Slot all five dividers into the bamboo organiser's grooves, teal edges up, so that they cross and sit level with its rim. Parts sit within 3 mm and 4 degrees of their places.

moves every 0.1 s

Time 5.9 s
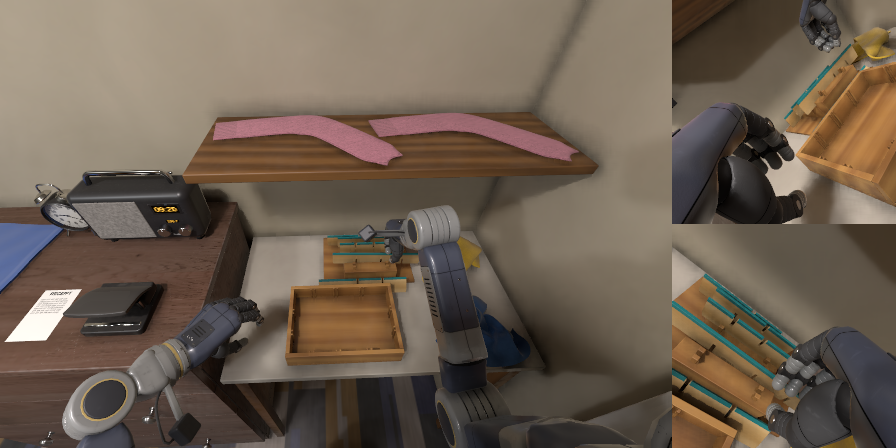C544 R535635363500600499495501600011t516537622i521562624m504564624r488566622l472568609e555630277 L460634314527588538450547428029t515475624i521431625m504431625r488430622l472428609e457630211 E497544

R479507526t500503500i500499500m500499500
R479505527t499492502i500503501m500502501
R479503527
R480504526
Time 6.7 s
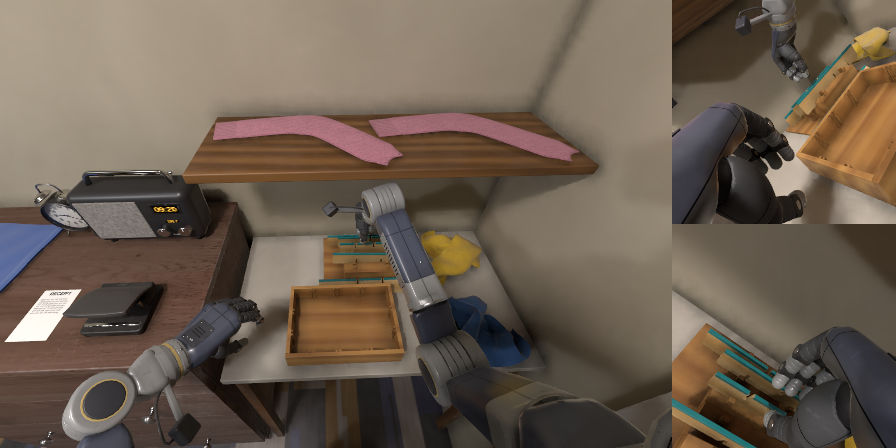C544 R519640384500600499496501600021t515529624i521565625m504566625r488566622l472568609e549621292 L460634314527588538450547428029t515475624i521431625m504431625r488430622l472428609e457630211 E497544

hold
hold
R501499499501500500500
hold
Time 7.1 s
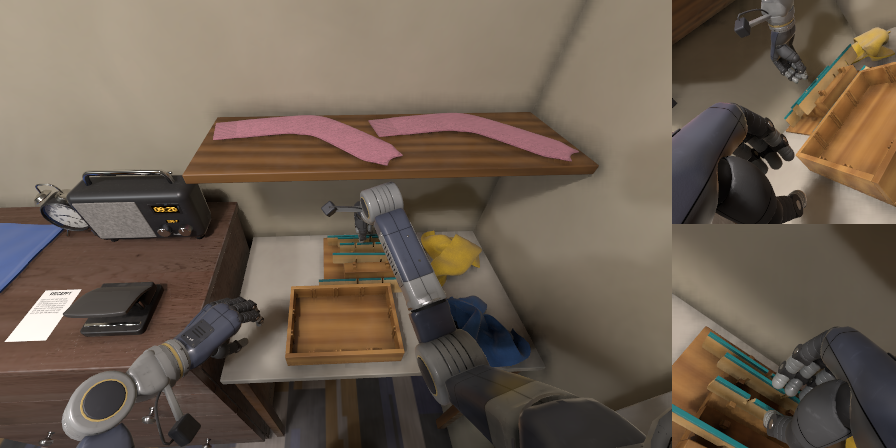C544 R519639384500600500496500600021t515529624i521565625m504566625r488566622l472568609e549621293 L460634314527588538450547428029t515475624i521431625m504431625r488430622l472428609e457630211 E497544

R501500499
R501503499
R501507499
R501511498
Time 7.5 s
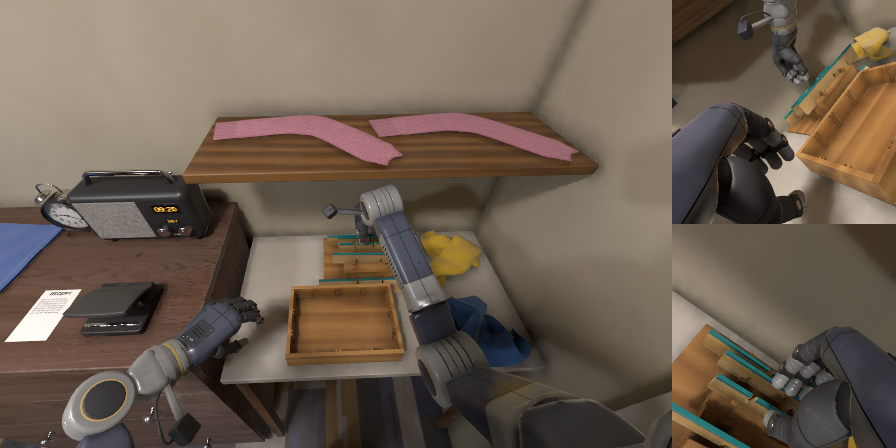C544 R520642384500600500496500600021t515529624i521565625m504566625r488566622l472568609e549621292 L460634314527588538450547428029t515475624i521431625m504431625r488430622l472428609e457630211 E497544

R501512498
R501513498
R500512498
R501511498
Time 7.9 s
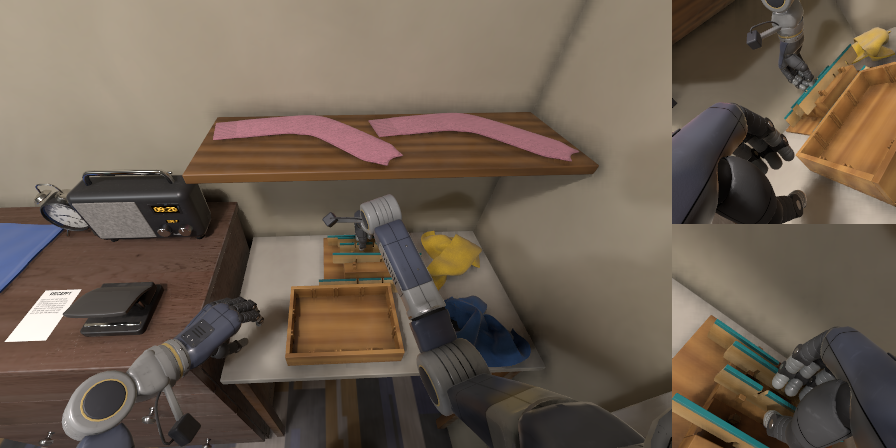C544 R520648384500600500496500600021t515529624i521565625m504566625r488566622l472568609e549623290 L460634314527588538450547428029t515475624i521431625m504431625r488430622l472428609e457630211 E497544

R501509498
R501504499
hold
hold
Rt500504500i500497500m500496500r500495500l500496500
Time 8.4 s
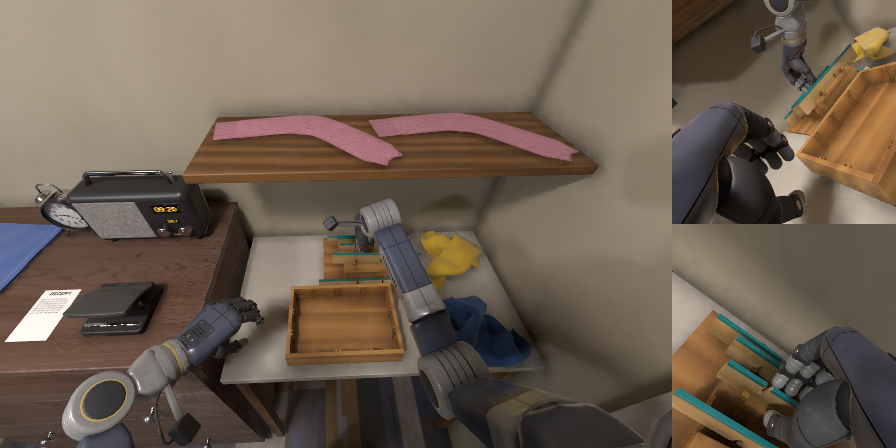C544 R520649384500600500496500600021t515529624i521565625m504566625r488566622l472568609e550624289 L460634314527588538450547428029t515475624i521431625m504431625r488430622l472428609e457630211 E497544

Rt500505500i500496500m500495500l500495500
Ri500496500m500495500r500494500l500495500
Rt500504500i500496500m500495500r500494500l500495500
Rt500503500i500496500m500495500r500494500l500495500
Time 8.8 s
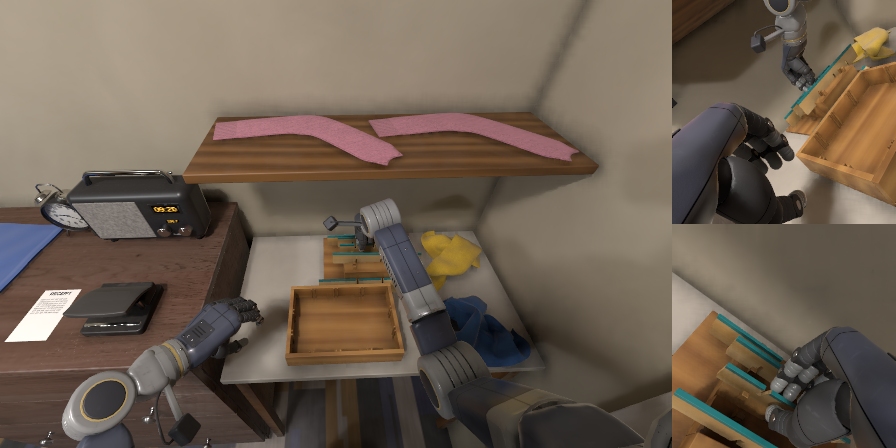C544 R520649384500600500496500600009t515535624i521559625m504559625r488557622l472561609e550624289 L460634314527588538450547428029t515475624i521431625m504431625r488430622l472428609e457630211 E497544

Rt500503500i500496500m500495500r500494500l500495500
Rt500504500i500495500m500495500r500494500l500495500
R500500499i500495500m500495500r500499499l501495500
Rt500504500i500495500m500500499r500500499
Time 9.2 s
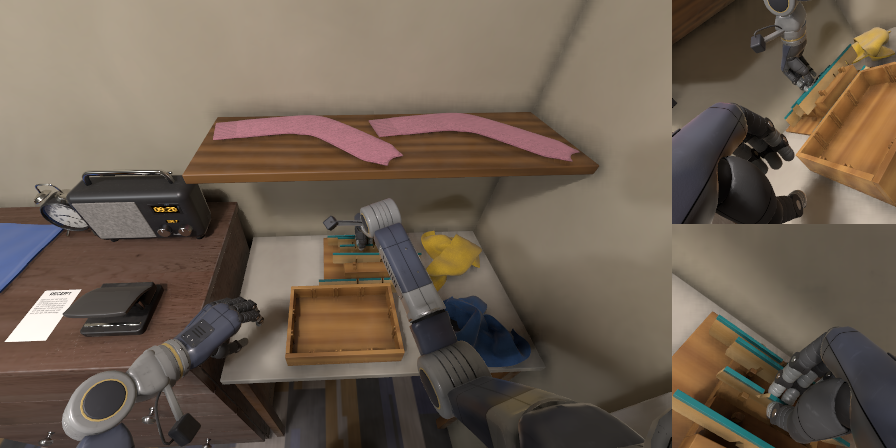C544 R520649384500600500496500600002t515537624i521555626m504554626r487554622l472554609e550623289 L460634314527588538450547428029t515475624i521431625m504431625r488430622l472428609e457630211 E497544

Rt501507498i500497499m500497499r500497499l500496500
Rt503522490i499489494m500493496r501497499l500497500
Rt505535480i498481489m501488494r501494498
Rt506538477i498478488m501487493r501493497
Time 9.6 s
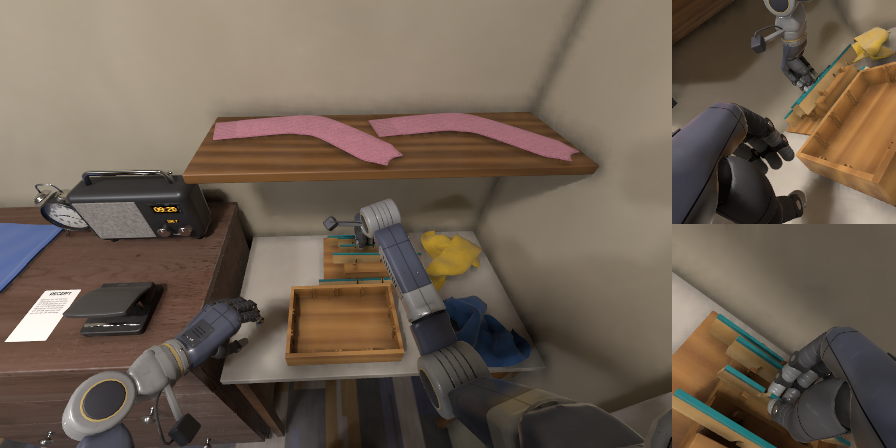C544 R520650384501600500496500600000t516541623i522554625m504554625r487554622l472551609e550624289 L460634314527588538450547428029t515475624i521431625m504431625r488430622l472428609e457630211 E497544

Rt505537478i498479489
Ri497479490
hold
hold
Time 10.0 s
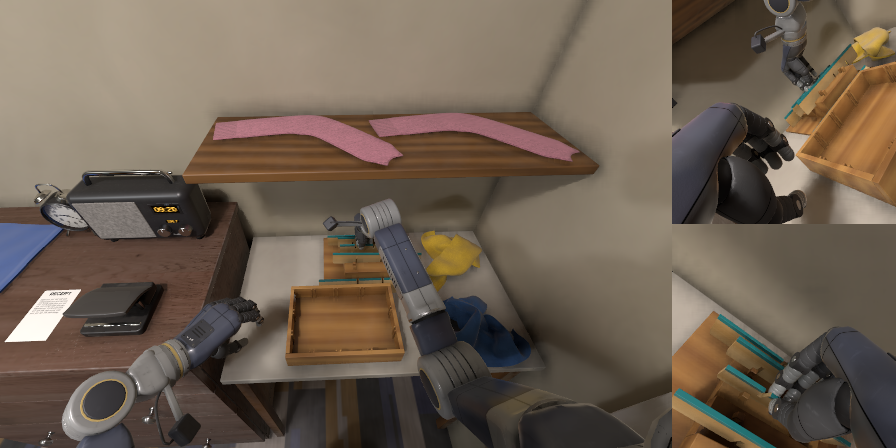C544 R520650384501600500496500600000t515541623i521554625m503554625r487554622l472551609e550624289 L460634314527588538450547428029t515475624i521431625m504431625r488430622l472428609e457630211 E497544

R501494499
R501488499
R501484499
R500482498502500500500
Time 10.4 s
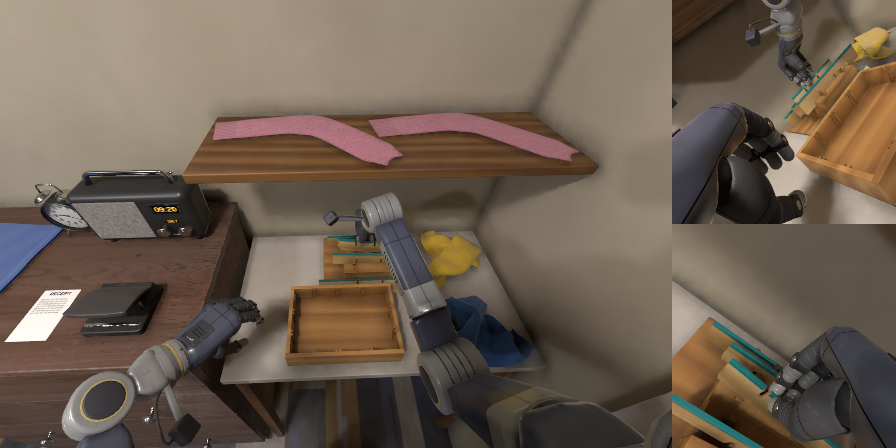C544 R520645384500600500496500600000t516542623i521555626m503553625r487551621l472551609e549623290 L460634314527588538450547428029t515475624i521431625m504431625r488430622l472428609e457630211 E497544

R500480496507500500500t505535479i498476488
R500478493512500501500
R497476487515500501500
R495477481514500500500
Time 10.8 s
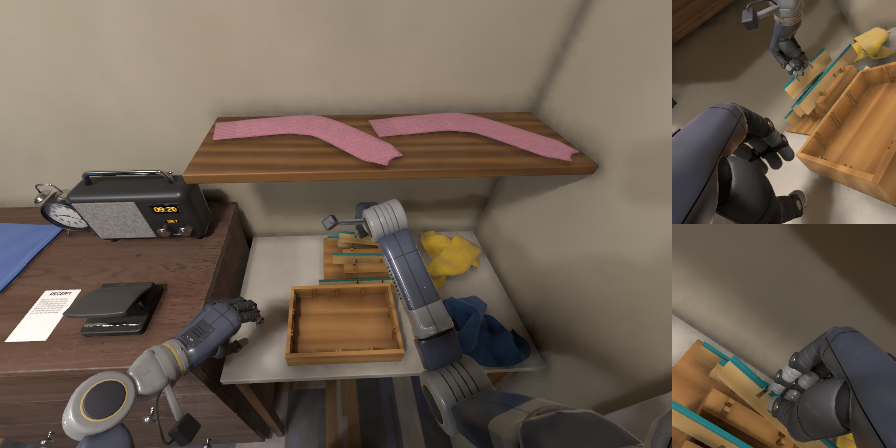C544 R519635380500598519496481598000t517542623i522555626m503553625r488551621l472551609e550626284 L460634314527588538450547428029t515475624i521431625m504431625r488430622l472428609e457630211 E497544

R493484475509498500500
R492492471503496500500t503534480i498475487r501497499
R490498470498490500500
R489500471495485500500
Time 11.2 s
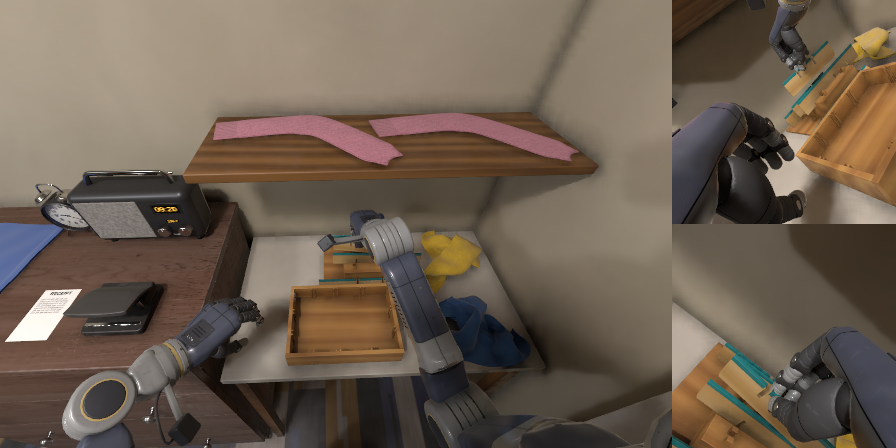C544 R515632368497597522485478596000t516542623i520555626m503552625r488550621l473551609e552631276 L460634314527588538450547428029t515475624i521431625m504431625r488430622l472428609e457630211 E497544

R490500473494484499500
R490499475495484499500
R489499478495484499500t503534480i499474486r500498499
R488500480495484498500
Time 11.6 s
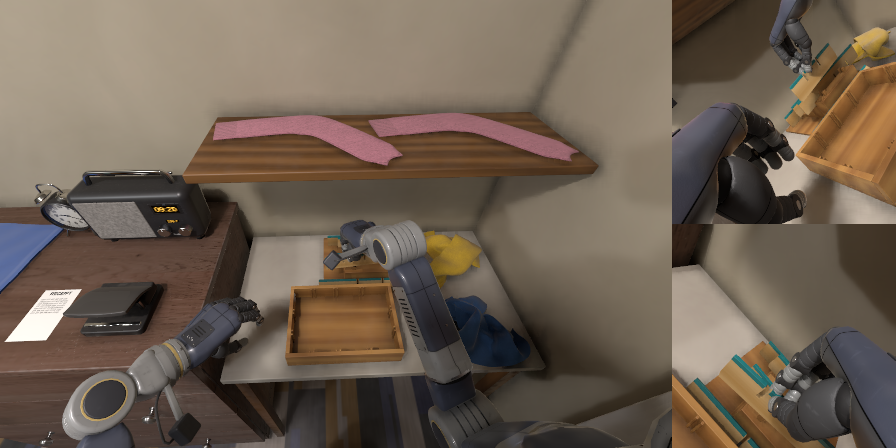C544 R510632358495599513462486591000t516542623i521555626m503552625r488550621l473551609e553632273 L460634314527588538450547428029t515475624i521431625m504431625r488430622l472428609e457630211 E497544

R488500482496485498500
R489501484496486498500
R490502485497485498500
R491503485497485498500
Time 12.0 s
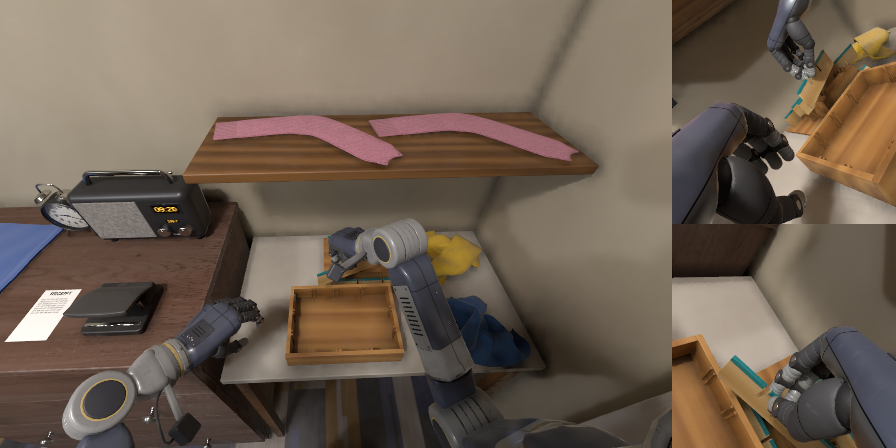C544 R505633351496600507441492581000t516542623i521555626m503552625r488550621l473551609e553632274 L460634314527588538450547428029t515475624i521431625m504431625r488430622l472428609e457630211 E497544

R491504485497485498500t502534480
R490503486497485499500
R489502486498485499500
R489502486499485499500
